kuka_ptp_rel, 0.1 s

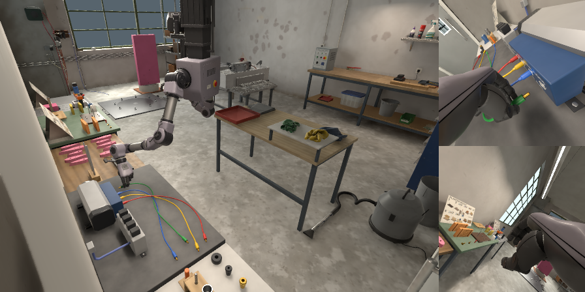R joints 0 2 128 1 -50 0, 538 -275 385, 66 -1 -75, 75 1 66, 37, tips 15 21 125, 23 73 125, 5 73 125, -11 40 66, -27 38 59. L joints -11 34 80 15 -101 151, 213 593 57, 3 6 -100, 90 -43 0, 8, tips 15 -35 124, 22 -59 125, 5 -56 125, -12 -43 55, -28 -40 50. Torso joints 638. Base. Camera -829 1405 989, 38 -79 -48, -90 -44 1

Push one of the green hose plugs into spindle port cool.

R: PTP_REL {A1 -0.07, A2 0.03, A3 0.05, A4 0.00, A5 0.01, A6 0.02}
R: GRIP(37.5)
L: PTP_REL {A1 0.03, A2 0.11, A3 -0.21, A4 0.09, A5 0.15, A6 -0.10}
L: GRIP(0.0)
